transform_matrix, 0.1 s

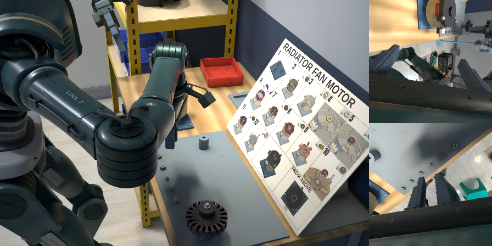R 329 -234 133, 0 1 -100, -48 -88 0, 18. L 289 247 178, 19 -79 -59, -24 -62 75, 110. Base. Camera 139 -965 711, 24 78 -57, 96 -29 1
right matrix: 0.878 -0.479 -0.002 0.329 -0.479 -0.878 0.005 -0.234 -0.004 -0.004 -1.000 0.133; gripper: 0.018
left matrix: 0.953 -0.236 0.188 0.289 0.002 -0.618 -0.786 0.247 0.302 0.750 -0.589 0.178; gripper: 0.110
base: 0.000 0.000 0.000

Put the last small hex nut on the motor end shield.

right matrix: 0.939 -0.345 0.001 0.325 -0.345 -0.939 0.002 -0.255 0.000 -0.002 -1.000 0.123
left matrix: 0.954 -0.235 0.188 0.289 0.002 -0.618 -0.786 0.247 0.301 0.750 -0.589 0.178
